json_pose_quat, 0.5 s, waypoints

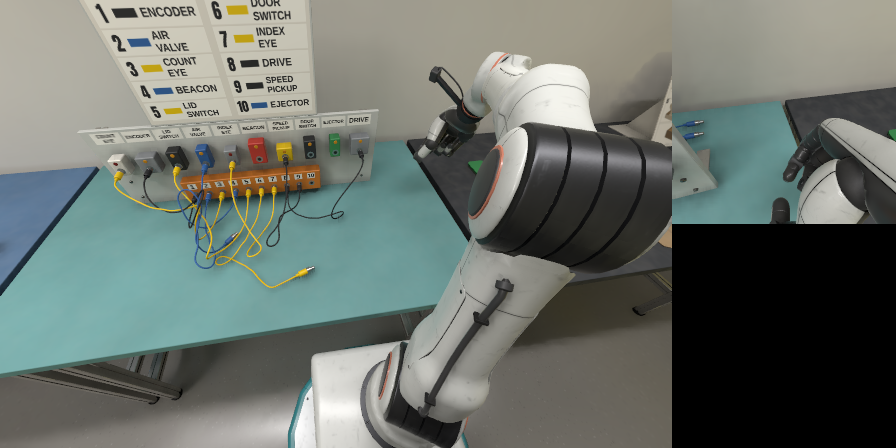R 626 -186 980, 3 44 -90, 81 -54 -24, 12, tips 24 43 154, 25 90 156, 9 62 105, -14 57 94, -30 56 84. Base. Head -8 49. Camera 18 145 1410, 65 -9 -75, -14 -99 0
{"arm": {"position": [0.626, -0.186, 0.980], "rotation": [0.197, -0.870, -0.437, -0.116], "gripper": 0.012, "thumb": [0.024, 0.043, 0.154], "index": [0.025, 0.090, 0.156], "middle": [0.009, 0.062, 0.105], "ring": [-0.014, 0.057, 0.094], "little": [-0.030, 0.056, 0.084]}, "base": [0.000, 0.000, 0.000], "head": [-0.135, 0.849]}

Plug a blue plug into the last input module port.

{"arm": {"position": [0.765, -0.167, 0.922], "rotation": [0.206, -0.717, -0.641, -0.179], "index": [0.024, 0.090, 0.156], "little": [-0.031, 0.055, 0.084]}, "head": [-0.133, 0.849]}
